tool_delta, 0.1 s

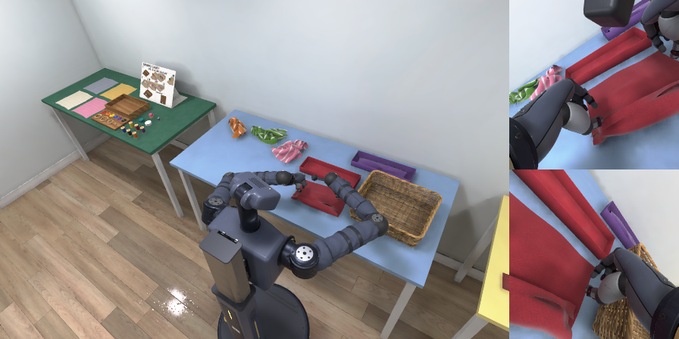R 324 1276 1103, 13 98 -12, 53 3 85, 7, tips 15 31 124, 15 63 125, 6 44 74, -10 40 66, -22 39 60. L 130 1269 1161, 17 99 2, -52 10 -85, 7, tips 15 -31 124, 16 -63 125, 6 -44 74, -10 -41 66, -21 -39 60. Base. Camera 1336, -7 69 72, 99 10 0

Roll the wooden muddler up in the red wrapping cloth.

R500500500500500500501t500500500i500501500m500500500r500500500l500500500 L506515501503499501499t500500500i500500500m500500500r500500500l500500500 B500500500
